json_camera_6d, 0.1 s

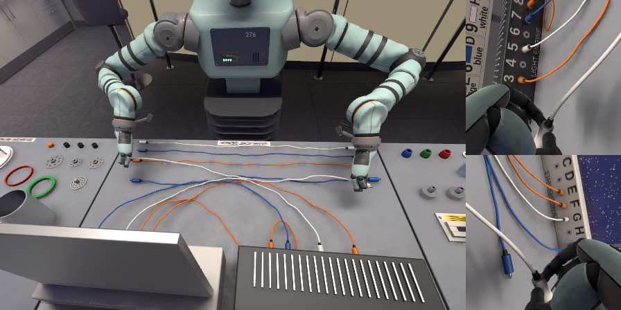R -352 26 751, -36 69 63, 25 72 -64, 3, tips 15 27 90, 15 49 92, 5 37 53. L 364 87 642, 45 72 53, 51 -69 51, 4, tips 15 -27 90, 16 -49 92, 5 -38 53. Base. Camera 634, -6 -65 -75
{"right": {"position": [-0.352, 0.026, 0.751], "rotation": [0.899, 0.070, 0.433, 0.254, 0.722, -0.643], "gripper": 0.003, "thumb": [0.015, 0.027, 0.090], "index": [0.015, 0.049, 0.092], "middle": [0.005, 0.037, 0.053]}, "left": {"position": [0.364, 0.087, 0.642], "rotation": [-0.734, -0.037, 0.678, 0.507, -0.694, 0.511], "gripper": 0.004, "thumb": [0.015, -0.027, 0.090], "index": [0.016, -0.049, 0.092], "middle": [0.005, -0.038, 0.053]}, "base": [0.000, 0.000, 0.000]}

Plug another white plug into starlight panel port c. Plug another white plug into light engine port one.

{"right": {"position": [-0.331, 0.031, 0.734], "rotation": [0.861, -0.014, 0.508, 0.378, 0.687, -0.621], "gripper": 0.000, "thumb": [0.015, 0.032, 0.089], "index": [0.016, 0.044, 0.090], "middle": [0.005, 0.038, 0.053]}, "left": {"position": [0.362, 0.089, 0.629], "rotation": [-0.671, -0.098, 0.735, 0.600, -0.653, 0.461], "gripper": 0.000, "thumb": [0.016, -0.031, 0.088], "index": [0.016, -0.045, 0.090], "middle": [0.005, -0.038, 0.053]}, "base": [0.000, 0.000, 0.000]}
